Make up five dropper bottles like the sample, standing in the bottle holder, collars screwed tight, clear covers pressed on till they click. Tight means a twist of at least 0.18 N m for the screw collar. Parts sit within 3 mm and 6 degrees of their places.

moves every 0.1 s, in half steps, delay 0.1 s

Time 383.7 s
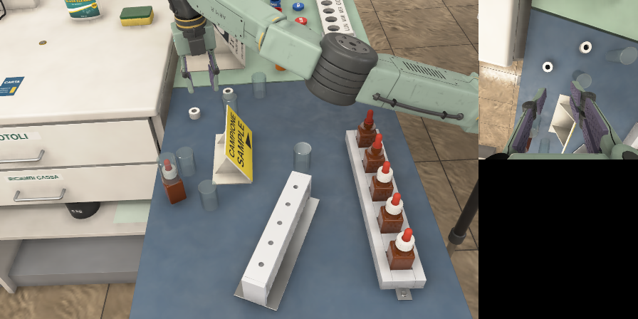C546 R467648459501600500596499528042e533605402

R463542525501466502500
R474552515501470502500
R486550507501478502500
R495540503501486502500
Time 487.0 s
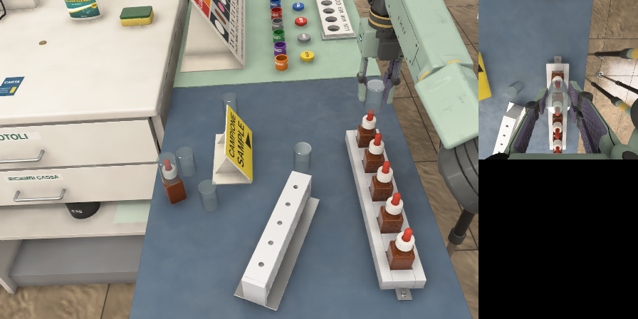C546 R558636425500600499600500498035e569602340

R498524501
R498526501
R500526500
R500524500
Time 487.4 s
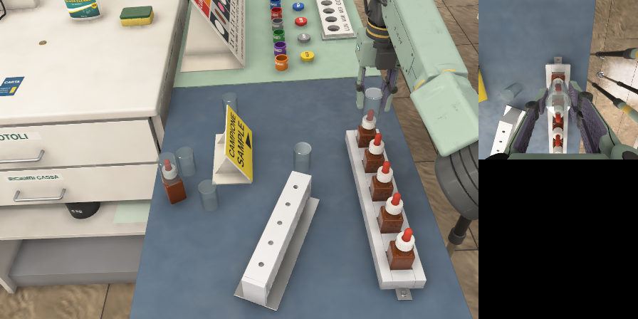C546 R558642426500600499600500498035e569604340

R500522500
R500522500
R502516499
R502512499
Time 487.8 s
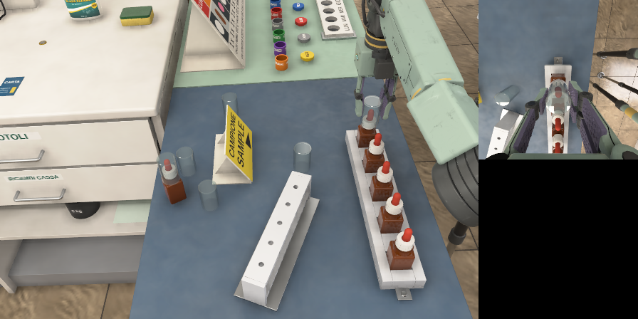C546 R558647426500600499600500498035e568606339

hold
hold
hold
R498500501
R498502501
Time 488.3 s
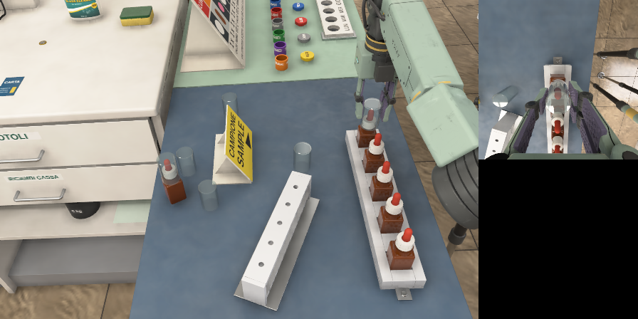C546 R558648426500600499600500498035e568607338

R498506501
R499508503
R499508503
R498506501
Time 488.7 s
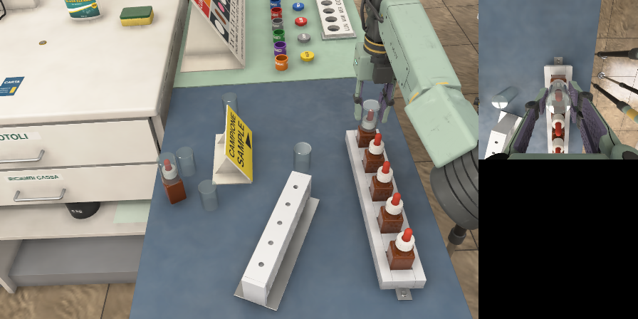C546 R557649426500600499600500498035e568608339

R498506501
hold
R500502500
hold
